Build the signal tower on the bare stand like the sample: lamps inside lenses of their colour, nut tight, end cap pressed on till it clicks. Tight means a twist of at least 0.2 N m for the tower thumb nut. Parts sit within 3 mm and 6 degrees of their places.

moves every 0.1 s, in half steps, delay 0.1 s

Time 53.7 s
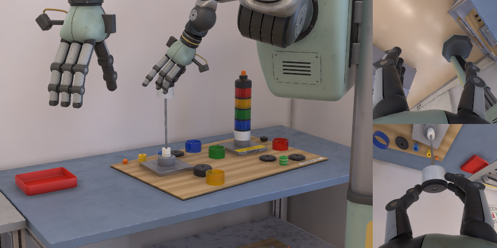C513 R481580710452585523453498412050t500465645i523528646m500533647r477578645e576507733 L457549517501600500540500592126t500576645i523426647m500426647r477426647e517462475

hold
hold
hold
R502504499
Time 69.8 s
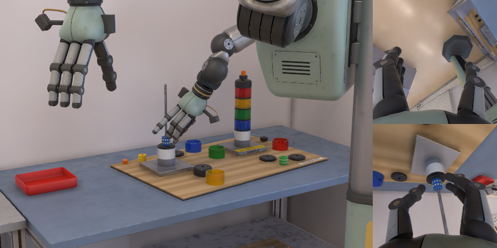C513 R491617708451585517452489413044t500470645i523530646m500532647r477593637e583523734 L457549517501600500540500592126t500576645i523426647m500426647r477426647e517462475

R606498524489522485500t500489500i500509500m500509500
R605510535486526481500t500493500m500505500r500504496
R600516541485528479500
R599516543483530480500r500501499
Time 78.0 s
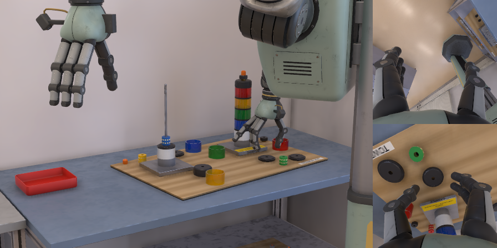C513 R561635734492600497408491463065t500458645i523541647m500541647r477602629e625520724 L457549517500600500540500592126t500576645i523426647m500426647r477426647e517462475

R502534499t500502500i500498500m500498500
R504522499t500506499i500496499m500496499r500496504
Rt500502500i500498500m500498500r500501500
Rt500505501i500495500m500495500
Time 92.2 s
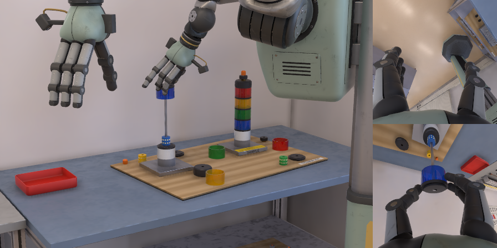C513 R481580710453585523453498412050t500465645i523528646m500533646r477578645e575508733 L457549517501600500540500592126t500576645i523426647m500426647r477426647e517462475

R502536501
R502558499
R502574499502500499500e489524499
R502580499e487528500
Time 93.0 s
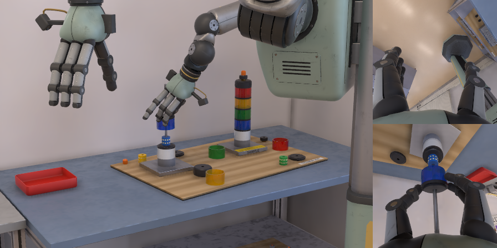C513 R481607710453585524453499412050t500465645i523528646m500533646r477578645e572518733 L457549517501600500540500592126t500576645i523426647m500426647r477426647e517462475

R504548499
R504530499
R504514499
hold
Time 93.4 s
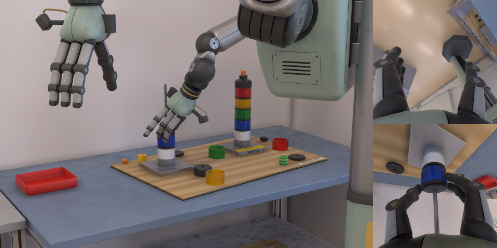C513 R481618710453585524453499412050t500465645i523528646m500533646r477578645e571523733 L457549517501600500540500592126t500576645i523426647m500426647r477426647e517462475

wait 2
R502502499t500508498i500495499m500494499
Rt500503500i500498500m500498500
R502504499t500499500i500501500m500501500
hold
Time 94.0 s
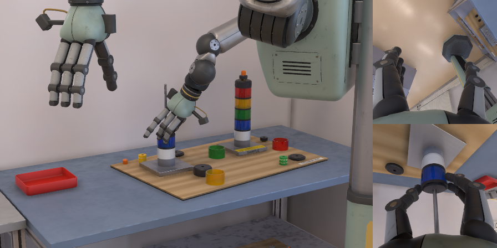C513 R481618710452585524453499412051t500464645i523528646m500533646r477578645e571524733 L457549517500600500540500592126t500576645i523426647m500426647r477426647e517462475

Rt500499500i500501500m500501500
Ri500501500m500501500
R502498499t500497500i500504500m500503500r500502499
R508494498t500493500i500510500m500506500r500509496
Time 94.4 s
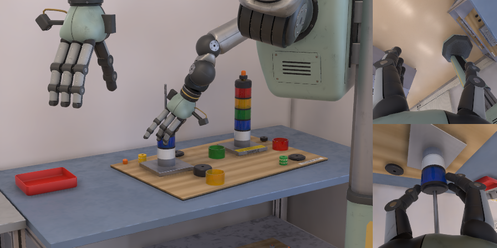C513 R481619710453585524453499412054t500462645i523529646m500534646r477578645e571524733 L457549517501600500540500592126t500576645i523426647m500426647r477426647e517462475

R532480488t500491500i500512500m500508500r500513493
R561468479t500494500m500506500r500517490
R587472484500492500500t500498500m500503500r500515490
R603482494498484501500t500502500i500497500m500498500r500513490
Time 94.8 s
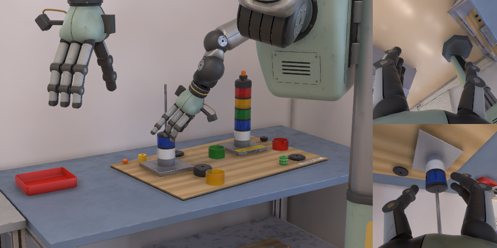C513 R490615707452585523454499411068t500455645i523541646m500541646r477592637e577523734 L457549517501600500540500592126t500576645i523426647m500426647r477426647e517462475

R609496507496480501500t500506500i500493500m500493500
R609504515496476501500t500510500i500489500m500490500
R610510519496474501500t500512500i500488500m500488500
R607512522497472503500t500512500i500495500m500490500e648488438
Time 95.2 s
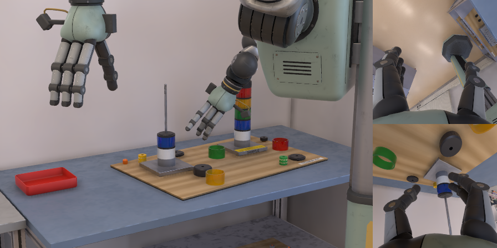C513 R513615709449585514468497405056t500461645i523534646m500535646r477602629e608521731 L457549517501600500540500592126t500576645i523426647m500426647r477426647e517462475

R605512522497472503500t500505500i500495500m500495500
R605512522496472501500t500505500m500497500
R607514522496470499500i500497500m500498500r500500501
R606514524496470501500t500506498i500495499m500495499r500498502
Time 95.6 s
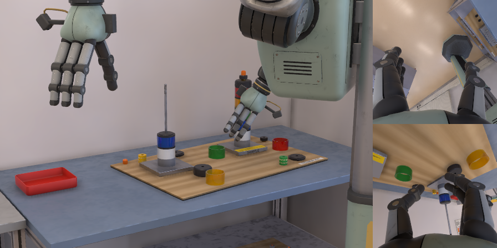C513 R536618714447585501489494401041t500469645i523528647m500528647r477602629e637518717 L457549517500600500540500592126t500576645i523426647m500426647r477426647e517462475

R605514522496472501500t500501500i500499500m500499500r500500501e558480445
R607516522496474499500t500501500
R605516520496476499500r500501499
R601518522496478499500
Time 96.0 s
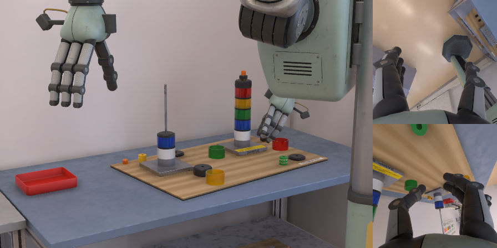C513 R558621718448584488509491401036t500472645i523526646m500526646r477602629e650513705 L457549517501600500540500592126t500576645i523426647m500426647r477426647e517462475

R581522517498482501500
R556524512500488500500e501498498
R528516504e500502500
Re498502501
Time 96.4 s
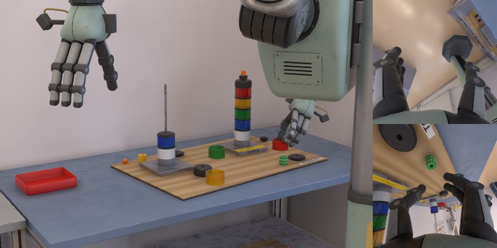C513 R574626722449584481520490403037t500472645i523526646m500526646r477602629e652509703 L457549517500600500540500592126t500576645i523426647m500426647r477426647e517462475

hold
hold
R500498500
hold
R500510500
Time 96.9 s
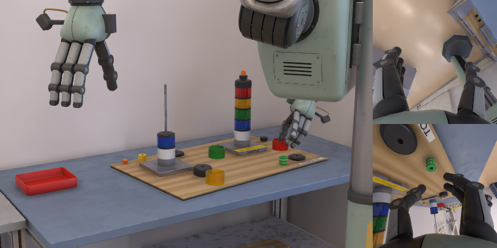C513 R574626722450584481520490403037t500472645i523526646m500526646r477602629e652509703 L457549517500600500540500592126t500576645i523426647m500426647r477426647e517462475

R500530500
R500546500t500503500i500497500m500497500
R502552501t500501500i500499500m500499500e480530523
R502546501t500505499i500496499m500496499r500497503
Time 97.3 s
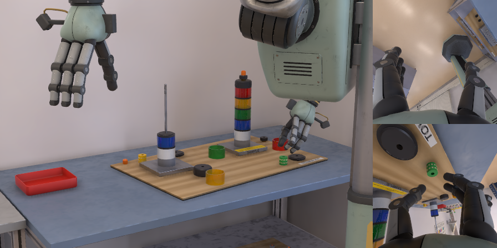C513 R574632722450584481520490403036t500472645i523526646m500526646r477603629e649512706 L457549517500600500540500592126t500576645i523426647m500426647r477426647e517462475

R502532499t500502500i500498500m500498500r500501500
R503520497t500505500i500496500m500496500
R501510498i500496501m500496501r500501499
R499502498500500500500t500504500i500496500m500496500
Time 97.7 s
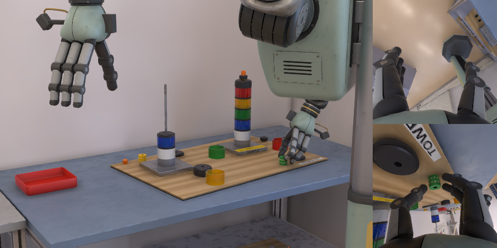C513 R574640722450584481520490403029t500475645i523522646m500523646r477602629e646516709 L457549517500600500540500592126t500576645i523426647m500426647r477426647e517462475

Rt500504500i500495500m500495500
Rt500504500i500496500m500495500
Rt500502499i500499499m500498499r500501499
Rt500504498i500498499m500496498r500499501
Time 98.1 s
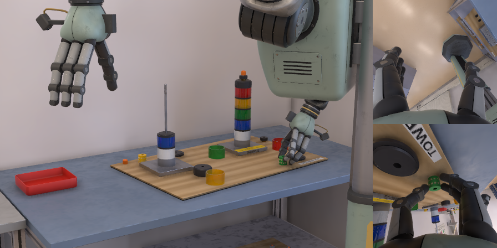C513 R574640722450584481520490403023t500479645i523517646m500520647r477601631e646516710 L457549517500600500540500592126t500576645i523426647m500426647r477426647e517462475

Rt500508497i500496498m500493497r500495504
Rt500507498r500493506
Rt500507498i500496499m500492498r500492506
Rr500494505
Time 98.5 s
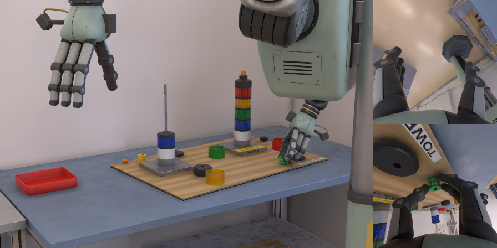C513 R574640722450584481520490403022t500480644i523514645m500520646r477597634e646516710 L457549517500600500540500592126t500576645i523426647m500426647r477426647e517462475

R498482499r500494504
R493454498m500491497r500494504
R476430497500504500500
R451418492500510500500m500490497r500496502e523484472
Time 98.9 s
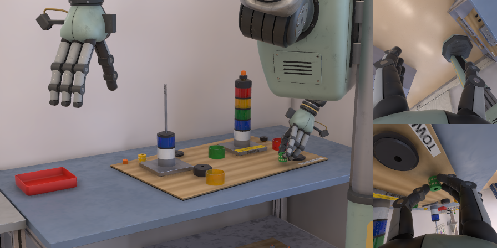C513 R573636722450584481520490403022t500481644i523512644m500520647r477589640e648514708 L457549517500600500540500592126t500576645i523426647m500426647r477426647e517462475

R429420488500514500500
R417426488500516500500r500497501
R412434487500518500500r500496502
R410438488500520500500r500495502
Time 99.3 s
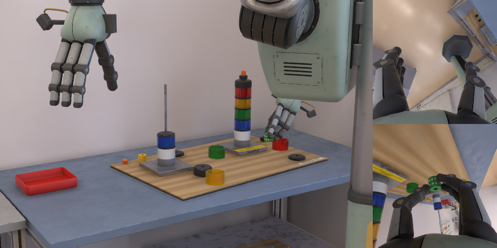C513 R559619720448584486511490401021t500481644i523512644m500520647r477585642e651511704 L457549517500600500540500592126t500576645i523426647m500426647r477426647e517462475

R408436486498522501500r500495502e478516525
R408436486498522501500e468522533
R408436486501522502500r500497501
R410438486501524502500
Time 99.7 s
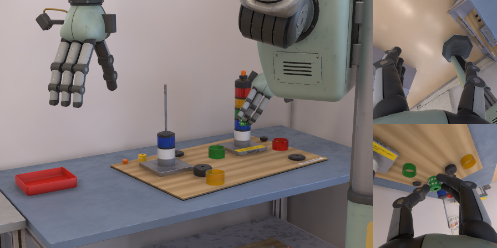C513 R539605718447584494495489401021t500481644i523512644m500520647r477579644e646514710 L457549517500600500540500592126t500576645i523426647m500426647r477426647e517462475

R410436486500524500500
R410438486500522500500
R408436486500522500500
R410436486500524500500
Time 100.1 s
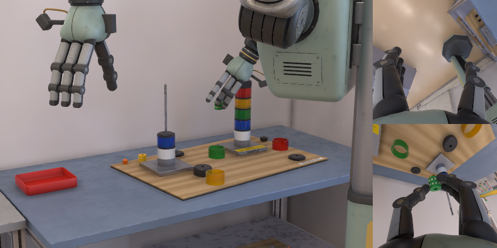C513 R520592715446584503478489403021t500481644i523512644m500520647r477578645e631516721 L457549517500600500540500592126t500576645i523426647m500426647r477426647e517462475

R410436486500522500500
R410438486500520500500
R410438486500520500500e363484529
R412444487502518499500e367472517
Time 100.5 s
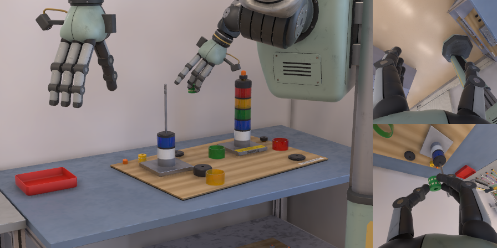C513 R500578713447584511463489408021t500481644i523512644m500520647r477578645e606517732 L457549517500600500540500592126t500576645i523426647m500426647r477426647e517462475

R424460490502514499500e392476508
R447488491500508500500e427492501
R469502495
hold
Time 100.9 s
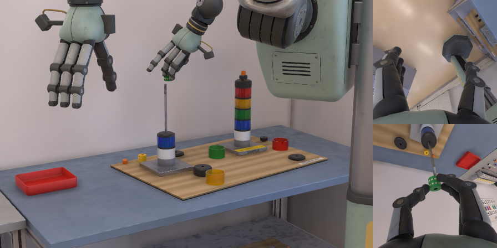C513 R483571710449585517453490412021t500481644i523512644m500520647r477578645e583513734 L457549517501600500540500592126t500576645i523426647m500426647r477426647e517462475

R502500499
hold
R502498499
R502500499
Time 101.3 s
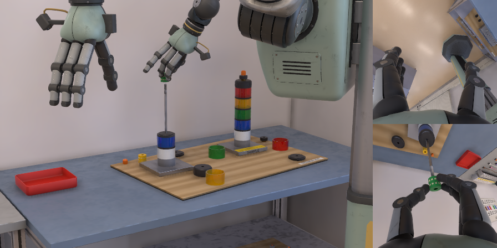C513 R482571710449584517453489412021t500481644i523512644m500520647r477578645e581513734 L457549517500600500540500592126t500576645i523426647m500426647r477426647e517462475

R502504501
R504506501
R504506501
R504506499
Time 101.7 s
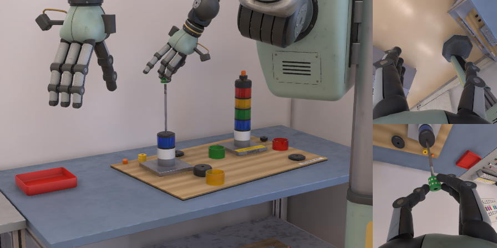C513 R482572710449584517453489412021t500481644i523512644m500520647r477578645e582513734 L457549517501600500540500592126t500576645i523426647m500426647r477426647e517462475

R502504499
R502504499
R502504499
R502504499
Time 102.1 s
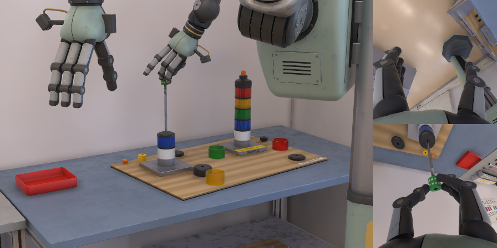C513 R482573710449584517453489412021t500481644i523512644m500520647r477578645e582514734 L457549517501600500540500592126t500576645i523426647m500426647r477426647e517462475

R502502499
R504502499
R504504499
R502506499
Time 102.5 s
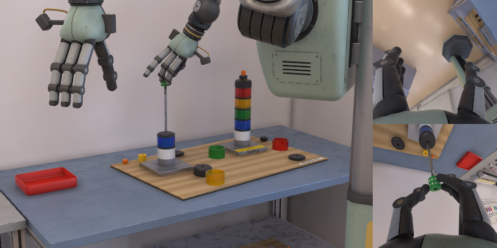C513 R482574710449584517453489412021t500481644i523512644m500520647r477578645e582514734 L457549517501600500540500592126t500576645i523426647m500426647r477426647e517462475

R502508499
R502510499
R502510499
R502506499
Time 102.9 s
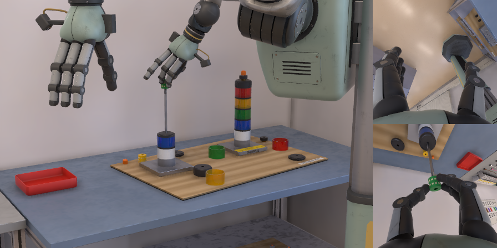C513 R482576710449584517453489412021t500481644i523512644m500520647r477578645e582515734 L457549517501600500540500592126t500576645i523426647m500426647r477426647e517462475

hold
hold
hold
R502522499
R502548501498502501500
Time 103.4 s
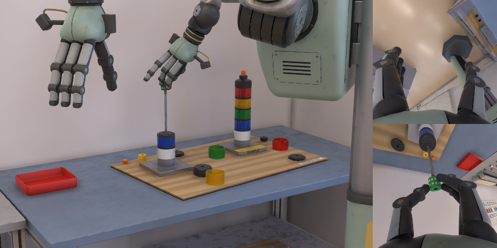C513 R482577710449584517453489412021t500481644i523512644m500520647r477578645e582515734 L457549517501600500540500592126t500576645i523426647m500426647r477426647e517462475

R502568501
R502578499
R504584499
R502580499
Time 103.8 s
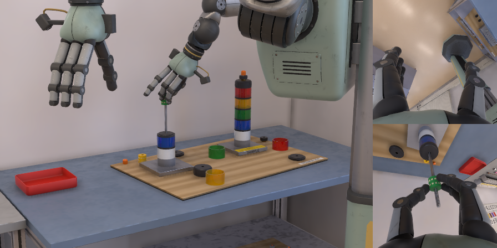C513 R482591710449585517452489413021t500481644i523512644m500520647r477578645e582520734 L457549517500600500540500592126t500576645i523426647m500426647r477426647e517462475

R502572499500498500500
R504564499e496516499
R504546499
R502528499
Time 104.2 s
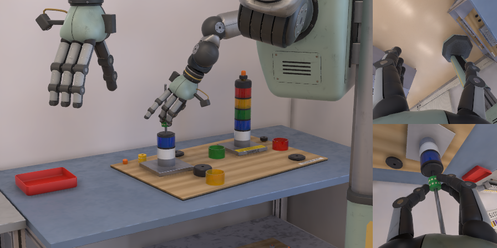C513 R482608710450585516453489412021t500481644i523512644m500520647r477578645e582526734 L457549517501600500540500592126t500576645i523426647m500426647r477426647e517462475

R504516499
R502504499
hold
hold
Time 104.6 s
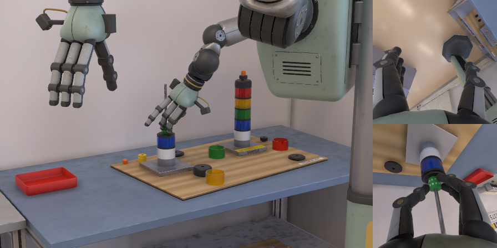C513 R482611711449584516453489412021t500481644i523512644m500520647r477578645e582527734 L457549517500600500540500592126t500576645i523426647m500426647r477426647e517462475

R502502499t500504499m500492498
Rt500501500m500497499
Rt500499500m500501500
R502502499i500501500
Rt500499500i500502500m500501500
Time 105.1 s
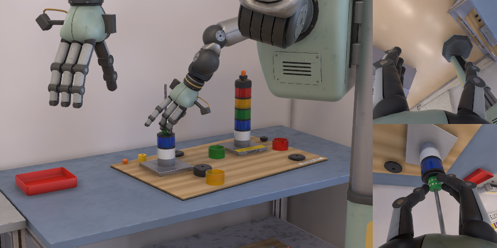C513 R482612710449585516453489412023t500480644i523512644m500521647r477578645e582527734 L457549517501600500540500592126t500576645i523426647m500426647r477426647e517462475

Rt500499500m500501500
Rt500496500i500505501m500503500r500502499
R508496498t500492500i500513501m500506500r500509496
R531482491t500489501i500520502m500509500r500514493
R559470486500502500500t500487501m500511500r500517490
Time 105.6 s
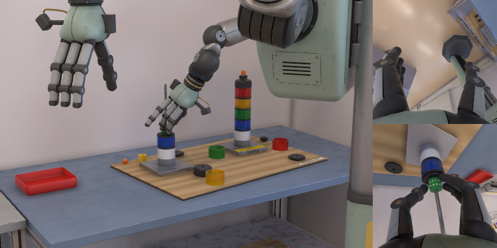C513 R483611710449585516453489412032t500475644i523520645m500525647r477582643e582527734 L457549517501600500540500592126t500576645i523426647m500426647r477426647e517462475

R580476501496508495500t500487501i500514501m500512500r500515490
R591492524492514488500t500487500i500511501m500512500r500511491
R587508547490520482500m500508500r500507494
R581520561487524479500i500505500
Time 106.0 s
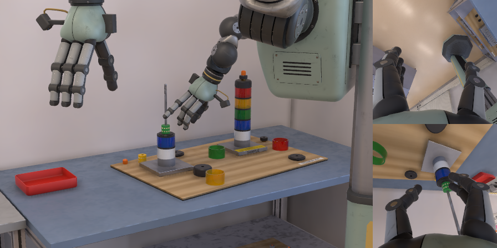C513 R500608712455588517446489416059t500461645i523537647m500538647r477599632e595524733 L457549517500600500540500592126t500576645i523426647m500426647r477426647e517462475

R565530570485524479500r500503498
R546536576485526479500
R511538576483526480500
R475540577482526481500
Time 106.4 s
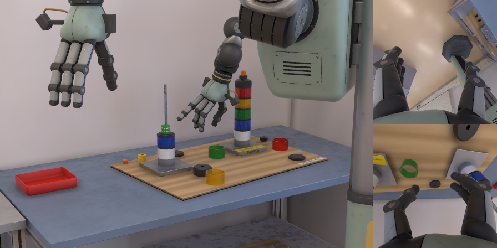C513 R512615728472595513430489429066t500458645i523540647m500541647r477603629e602522732 L457549517500600500540500592126t500576645i523426647m500426647r477426647e517462475

R441536568482526482500e392516508
R419532556482524482500e368516500
R412528548483522486500
R421530541486522488500
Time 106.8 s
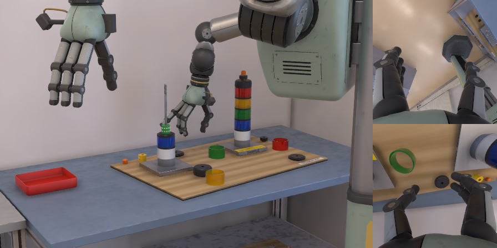C513 R499623741486599502417490445066t500457645i523541647m500541647r477603629e581526734 L457549517500600500540500592126t500576645i523426647m500426647r477426647e517462475

R437530534489518491500
R459528523494510495500
R481518512
hold
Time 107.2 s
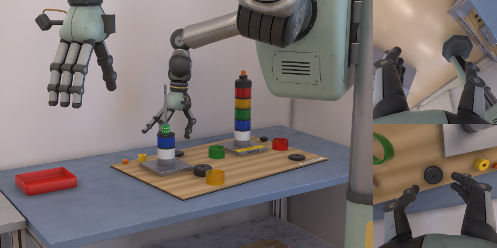C513 R486630747492600496411491455066t500457645i523541647m500541647r477603629e558531729 L457549517501600500540500592126t500576645i523426647m500426647r477426647e518462475

hold
hold
R502520499500502500500
R502540499
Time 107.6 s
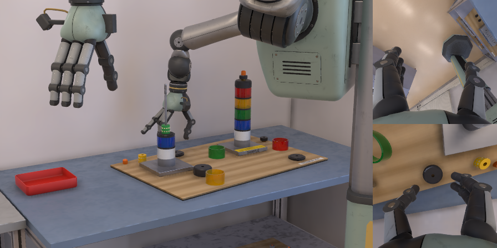C513 R486630748492600496411491455066t500457645i523541647m500541647r477603629e557531728 L457549517500600500540500592126t500576645i523426647m500426647r477426647e518462475

R504550499500500500500
R502546499t500502500i500498500m500498500
R504536499t500501500i500499500m500499500
R502522499t500505500i500497500m500497500r500498501
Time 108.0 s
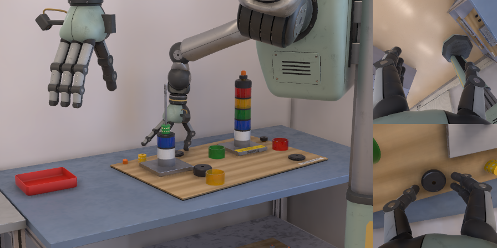C513 R486641748492600496411491455065t500458645i523540647m500540647r477603629e554536726 L457549517501600500540500592126t500576645i523426647m500426647r477426647e517462475

R502512499t500501500i500499500m500499500r500500499
R501510498t500504500i500496500m500496500r500501499
Rt500505500i500495500m500495500
Ri500495500
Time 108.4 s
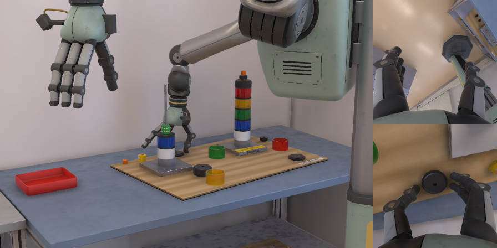C513 R486642748493600497411492455061t500459645i523538647m500538647r477603629e553538725 L457549517500600500540500592126t500576645i523426647m500426647r477426647e517462475

R501508498i500495500m500495500
Rt500505501i500495500m500495500
Ri500495500m500494500
Ri500495500m500494500
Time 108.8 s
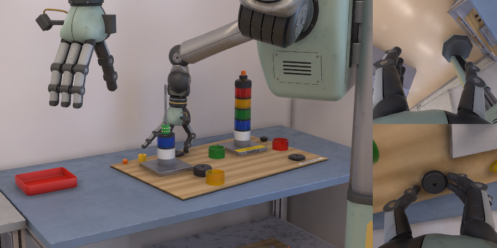C513 R487642748493600497411493455055t500460645i523532647m500532647r477603629e553537725 L457549517500600500540500592126t500576645i523426647m500426647r477426647e517462475

Rt500505500i500495500m500494500
Ri500495500m500494500
Ri500495500m500494500
Rt500501500i500495500m500499499
